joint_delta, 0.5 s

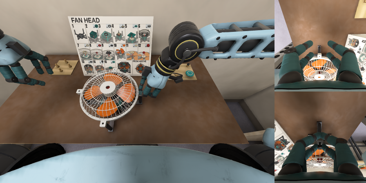R joints 122 43 -104 129 -64 63 81, 331 -31 120, 0 34 -94, -100 1 0, 0, tips 19 -3 130, 19 5 130, -19 9 130, -19 -12 130. L joints 136 83 -104 119 -69 114 39, 344 350 196, 0 0 -100, 100 -3 0, 36, tips 19 26 131, 19 -26 131, -19 -26 131, -19 26 131. Torso joints 578. Base. Head 0 57. Camera 122 1 444, 54 0 -84, 0 -100 0

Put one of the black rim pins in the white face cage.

R500499499500499500500500t500494500i500504500m500501500r500501499 Li500500500m500500500r500500500 B500500500
